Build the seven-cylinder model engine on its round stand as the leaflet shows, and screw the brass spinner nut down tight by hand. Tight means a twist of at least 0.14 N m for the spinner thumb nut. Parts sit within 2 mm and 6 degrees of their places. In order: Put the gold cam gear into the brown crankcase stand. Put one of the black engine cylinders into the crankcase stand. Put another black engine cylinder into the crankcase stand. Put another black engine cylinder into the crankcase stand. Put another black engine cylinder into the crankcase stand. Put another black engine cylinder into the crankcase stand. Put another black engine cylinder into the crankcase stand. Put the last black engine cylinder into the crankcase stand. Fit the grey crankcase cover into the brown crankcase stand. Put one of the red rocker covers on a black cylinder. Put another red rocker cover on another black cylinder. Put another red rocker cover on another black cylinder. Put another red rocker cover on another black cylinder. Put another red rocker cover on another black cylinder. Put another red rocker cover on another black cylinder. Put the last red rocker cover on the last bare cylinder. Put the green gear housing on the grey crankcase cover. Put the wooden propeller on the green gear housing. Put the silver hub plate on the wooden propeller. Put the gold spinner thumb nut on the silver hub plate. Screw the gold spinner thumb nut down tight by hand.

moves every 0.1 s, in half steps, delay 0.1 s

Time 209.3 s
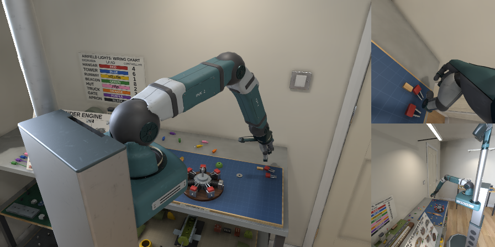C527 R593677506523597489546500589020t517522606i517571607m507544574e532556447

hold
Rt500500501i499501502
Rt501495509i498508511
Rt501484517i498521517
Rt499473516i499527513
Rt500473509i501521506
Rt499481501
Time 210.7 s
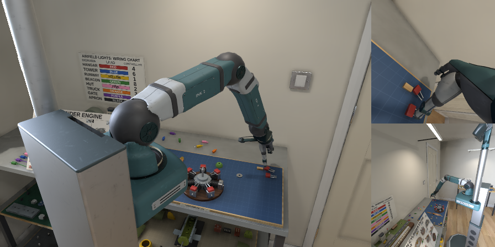C527 R593677506523597488545500589068t515490624i516602625m507544574e532556447

Rt500512500i500489500
Rt500512500i500488500
Rt500512500i500490500
Rt500511500i500489500
Rt500510500i500490500
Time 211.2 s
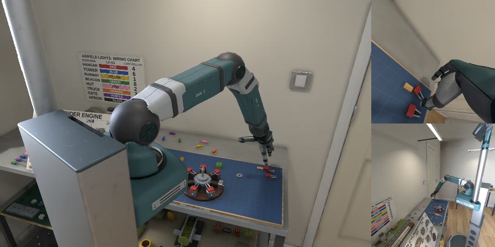C527 R593677506523597488545500589037t515510625i516581626m507544574e532556447

Rt500509500i500494500
Rt500499500
Rt500505499i500491498m500500499
Rt500501499i500497499m499500500
Rt500509498i500492498m500500499
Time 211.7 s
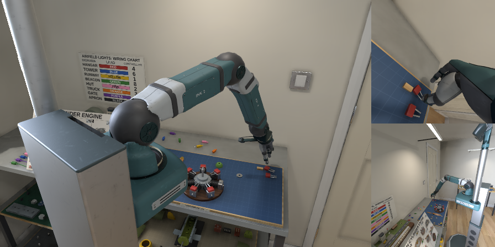C527 R593677506523597488545500589023t515519624i516570625m507544574e532556447

Rt500502501i500503501m500500501
Rt500504500i500497500m500500499
Rt500498501i500505501m500500501
R500502500
R500506500
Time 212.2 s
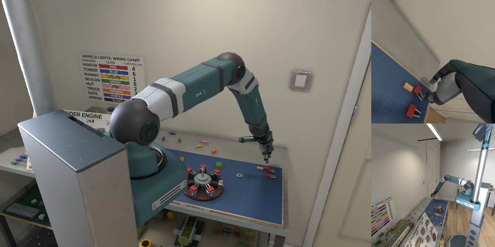C527 R593677506523597488545500589015t515525624i516567625m506544573e532556447

R500514500i499501500
R499522498
R499528498
R500534500
R500536500
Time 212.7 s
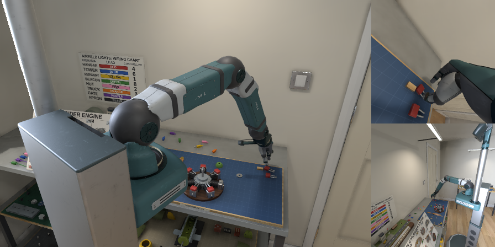C527 R593681506523597488545500589019t515523624i515570625m506544574e532560447

R500538500
R500532500
R500522500
R499514498
R500506500
